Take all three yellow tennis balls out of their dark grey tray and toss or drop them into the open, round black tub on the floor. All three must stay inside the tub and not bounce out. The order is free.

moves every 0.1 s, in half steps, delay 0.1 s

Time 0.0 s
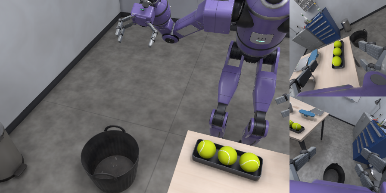C542 R480639488469552421405486528128e527677574 L603657393413549501521535591128e731647426

hold
E510498
E534495
E563491
E581488
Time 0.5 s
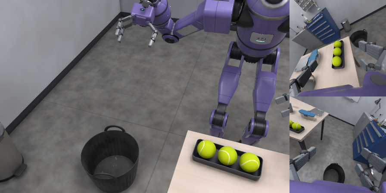C542 R480639488469552421405486528128e527677575 L603657393413549501521535591128e731647426

E578488
E554492
R500500500
hold
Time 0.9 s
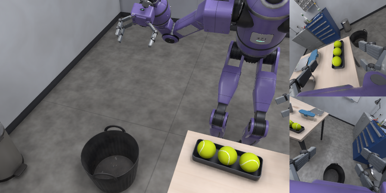C542 R480639488469552421405486528128e527678574 L603657393413549501521535591128e731647426

hold
hold
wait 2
R490522471503496501495 L504498500
R482544442507492501491 L509494500
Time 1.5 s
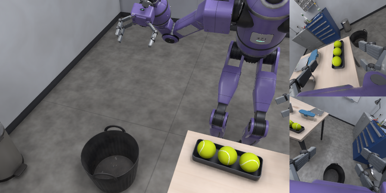C542 R479640488469552421405486528128e526678573 L603657393413549501521535591128e731647426

R482556424509490500500 L517490498
R492560417512486501486 L526486498
R507558411514484502500 L534482501
R518556411515484504493e461498457 L536480500
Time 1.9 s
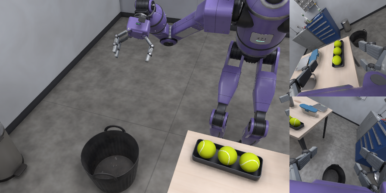C542 R477652470477559422403484517113e519678566 L608654393413549501521535591128e735645430

R532552412515482504500 L538478499
R544548413517480503495 L539478498
R554544417519480502500 L540478500
R563540419519478502495 L538480499
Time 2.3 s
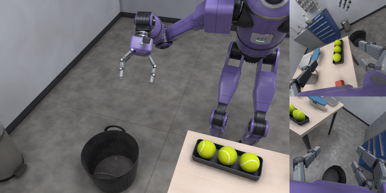C542 R485664451486568428402481501104e509676556 L616649393413549501521535591128e738645436

R569536423517478503500 L533482499
R572532426516478501496e452476430 L529484499
R576528428518478500500e451474420 L521488498
R578526427519478502495e452468408 L513492498
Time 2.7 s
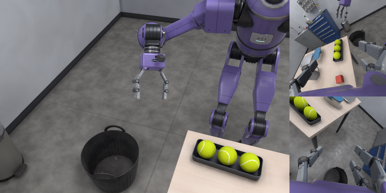C542 R500671434497577436404481482095e498670541 L624645393413549501521535591128e740646439

R578522427519478502500e457468401
R580516428516478501496e466470392
R581508430516480501500e475474383
R583498434514482502500e487480377
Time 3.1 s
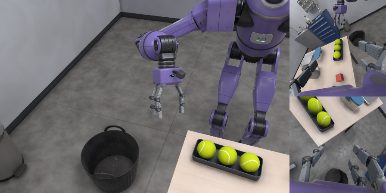C542 R518676418505585447408483464086e491663517 L625644393413549501521535591128e740645439

R582482441513482500500e498482376 L502500499
R579472447512484501500e507482380
R568476453509488500500
R556490461506490499500e512482425
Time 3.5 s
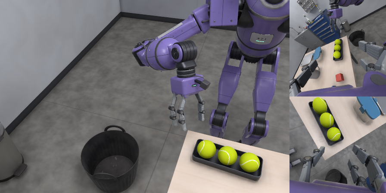C542 R533673407509589456413485453086e491660497 L625644393413550501521535591128e740646439

R537508470504494500500e502476459
R517520480502496499500e501488484
R506514490
R501506497
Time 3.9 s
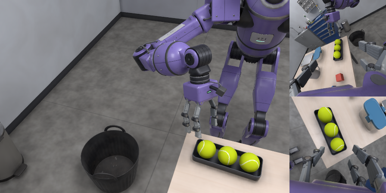C542 R542674400511591461416488448086e493657485 L625644393413549501521535591128e740646439

hold
hold
R504522489
R508546480
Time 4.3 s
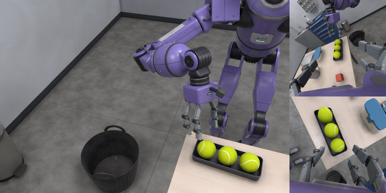C542 R542675400511591460416488448086e493657486 L625644393413549501521535591128e740646439

R510552479
R508544480
R505536484
R503528487
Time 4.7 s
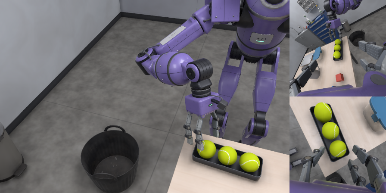C542 R544686395511591460416488448086e496663485 L625644393413549501521535591128e740646439

R502516495
hold
R500500500
R500500500500500500460
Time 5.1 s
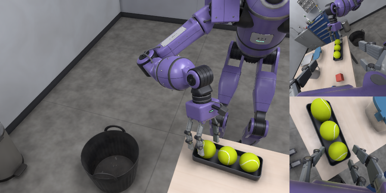C542 R544689394511591460416488448086e496664485 L625644393413549501521535591128e740646439

R500500500500500500460
R500500500500500500460
R500498500500500500460
R500500500500500500460
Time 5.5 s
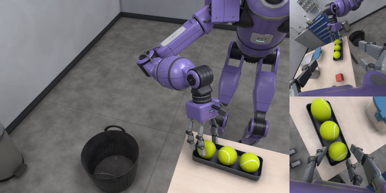C542 R544689394511591460416488448064e496664485 L625644393413549501521535591128e740646439

R500500500500500500460
R500496500500500500490
R498478505500500500490
R495456512500500500490
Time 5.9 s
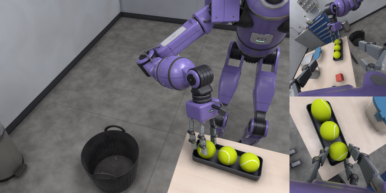C542 R544688394512591460416488448057e496664485 L625644393413549501521535591128e740646439

R487442520
R481436525
R468440534
R462450537
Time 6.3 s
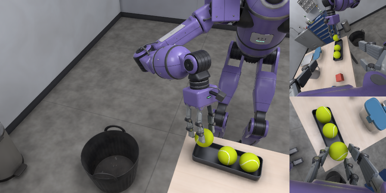C542 R540673400511591460416487448057e491655487 L625644392413549501521535591128e740646439

R475472526
hold
hold
hold
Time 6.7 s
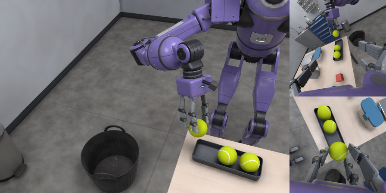C542 R537670403511591460416488448057e489653490 L625644392413549501521535591128e740646439

R466516521498506501500e493508544
R435532544497510499500e486510588
R420542556497514499500e486508610
R418548555499518498500 L498500501
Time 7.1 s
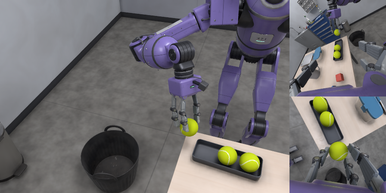C542 R525676411509590458412488453057e487655506 L625644393413549501521535591128e740646440

R420554554499522498500
R422558555498522501500
R424560554498524501500
R426562553497526499500e525528586
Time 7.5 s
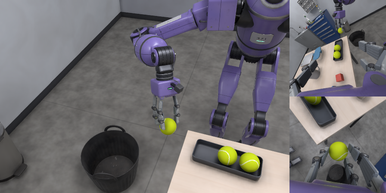C542 R508688422503590456406488469057e488657529 L625644393413549501521535591128e740646439

R429566551497526499500e532534578
R429568551497526499500e536532572
R431570550497528499500
R433572549497530499500
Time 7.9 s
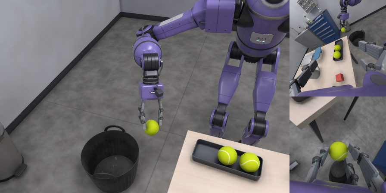C542 R493701432497589454402489486057e494662542 L625644393413549501521535591128e740646439

R435574548497530499500
R437576547496530497500
R439578548496530497500
R439578548497530499500
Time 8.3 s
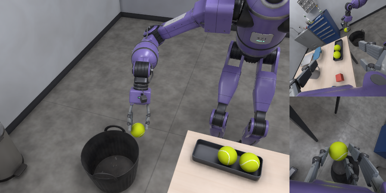C542 R477720445487588453401492512057e505671555 L625644393413549501521535591128e740646439

R438578547497530499500
R440580546497530499500
R442580545495528498500
R442580545495528498500e536538500
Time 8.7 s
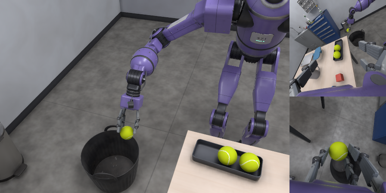C542 R463737455478587455406494533057e512677559 L625644393413549501521535591128e740646439

R440580546497528499500e532538493
R439580544497528499500
R441578543497528499500
R441580543497526499500
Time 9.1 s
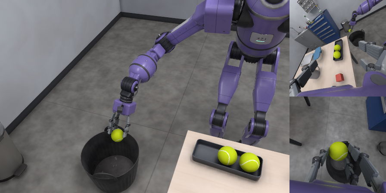C542 R451753464472586458413496550057e517683558 L625644393413549501521535591128e740646439

R441580543497524499500
R441578543497524499500 L500500500
R441576543497522499500
R442576540497520499500
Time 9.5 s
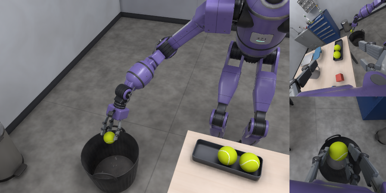C542 R436773476465586462425499566057e518688549 L625644393413549501521535591128e740646439

R446568536499518498500
R454558530499514498528
R462546523500508500500
R472534516
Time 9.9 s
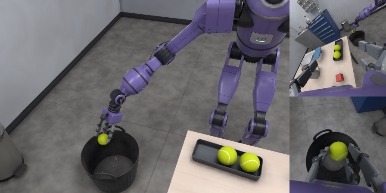C542 R427785484463586464432501573057e515689540 L625644393413549501521535591128e740646439

R485518505501502502500
hold
hold
hold
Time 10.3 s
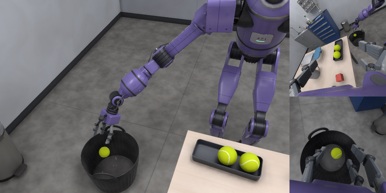C542 R424788486461585465433500574086e513689534 L625644393413549501521535591128e740646439

hold
hold
R499500498
hold
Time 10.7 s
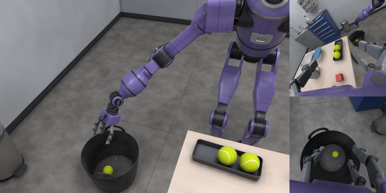C542 R424788485461585465433500574085e513689533 L625644393413549501521535591128e740646439

R504494496
R525472483499496498500
R546450470501494497500e525502563
R556434461501492497500
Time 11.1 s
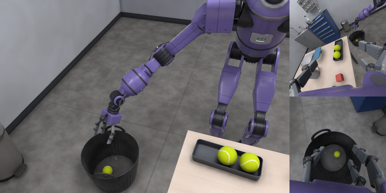C542 R429783482463586465431500572085e516689541 L625644393413549501521535591128e740646439

R560426454499488498500
R561424452499486498500
R561424452499486498500
R563422451499484498500
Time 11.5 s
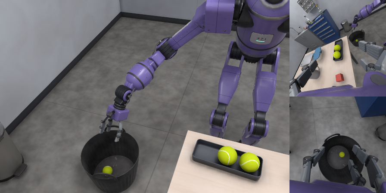C542 R442766472466586462425500566085e519687553 L625644393413549501521535591128e740646439

R563424451499484498500
R563424451499484498500e497488517
R562424453501482497500e492488511
R561422452501482497500
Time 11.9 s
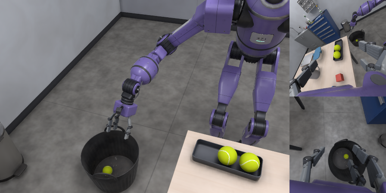C542 R455751463471586459419500558085e519685557 L625644393413549501521535591128e740646439

R563422451501482497500
R563424451501480497500
R561424452501480497500
R563424453499480498500
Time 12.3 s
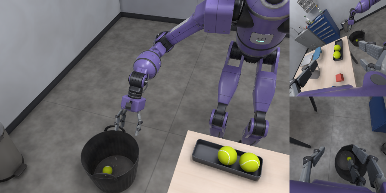C542 R470732451478587456411500545085e514680557 L625644393413549501521535591128e740646439

R565424452499480498500
R564424450501480497500
R563424451501480497500
R563424453501480497500
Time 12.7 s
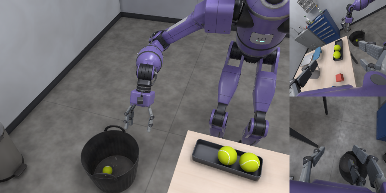C542 R484715441485587453405501532085e507676551 L625644393413549501521535591128e740646439

R565424452501480497500
R565424452501480497500
R565426452501480497500e466484437
R568426453501480497500e470484430
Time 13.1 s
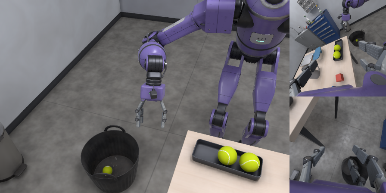C542 R497701432492588453402502519085e501673543 L625644393413549501521535591128e740646439

R568426453501480497500
R568426453501482497500
R571428453501482497500
R574432456501482497500
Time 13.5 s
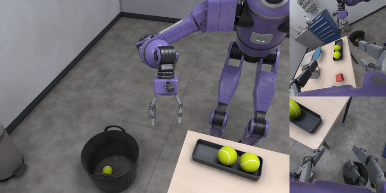C542 R514683420500588453400503504085e492667521 L625644393413549501521535591128e740645439

R577436457501482497500
R581444457499484498500e497484401
R587450454499484498500e495472404
R590460453501484497500e497462405
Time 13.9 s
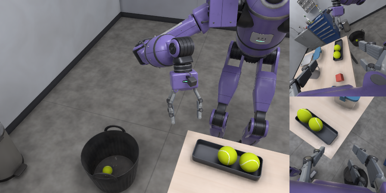C542 R533670411507588454400503492085e490661500 L625644393413549501521535591128e740646439

R589472451501486497500
R589490449499488498500e526494409
R582508450499488498500e520488428
R564522454498490496500e520496450
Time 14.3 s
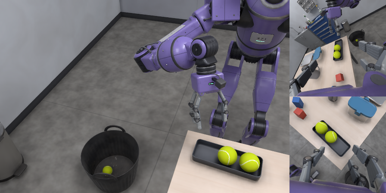C542 R552668400511589455402504482085e494656480 L625644393413549501521535591128e740646439

R546530462498494496500e523512466
R529532472
R513528480
R504516491
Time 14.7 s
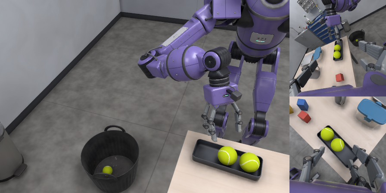C542 R559673394514588455402505480085e498658475 L625644393413549501521535591128e740645439

hold
R500500500
hold
R501506497
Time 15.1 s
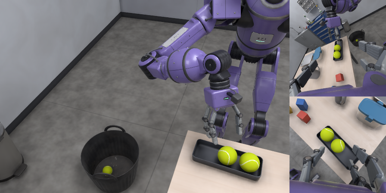C542 R559675393514588455402505480085e499659475 L625644393413549501521535591128e740646439

R504530487501500502500
R509552478
R510558475
R508550476
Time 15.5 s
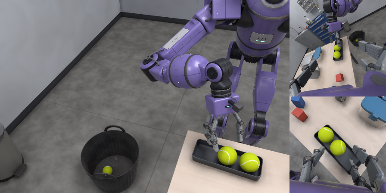C542 R561684389513589456402504480085e501663474 L625644393413549501521535591128e740646439

R505540479
R504530485
R503516492
hold
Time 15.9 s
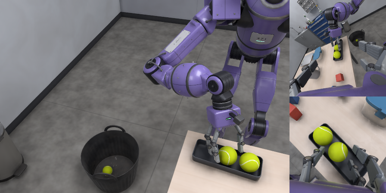C542 R562691386513589456402504480085e503666474 L625644393413549501521535591128e740646439

hold
R501500502500500500460
R500500500500500500460
R498500501500500500460
hold
R500500500500500500460
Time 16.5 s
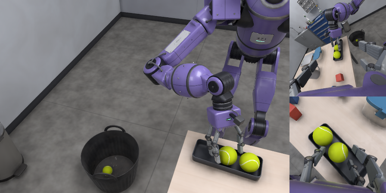C542 R562691386513589455402504480069e503666474 L625644393413549501521535591128e740646439

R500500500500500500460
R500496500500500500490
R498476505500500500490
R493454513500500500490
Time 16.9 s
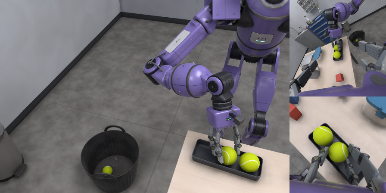C542 R562690386513589456402505480060e503666474 L625644393413549501521535591128e740646439

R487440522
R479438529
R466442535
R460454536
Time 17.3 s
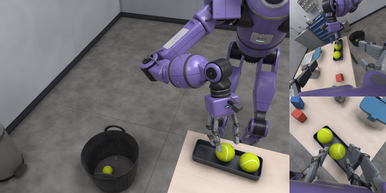C542 R559679390513588455402504480061e500661474 L625644393413549501521535591128e740646439

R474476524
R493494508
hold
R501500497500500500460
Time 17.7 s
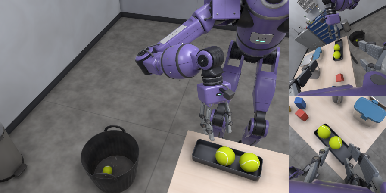C542 R553672395514589455402505479050e495657478 L625644393413549501521535591128e740646439

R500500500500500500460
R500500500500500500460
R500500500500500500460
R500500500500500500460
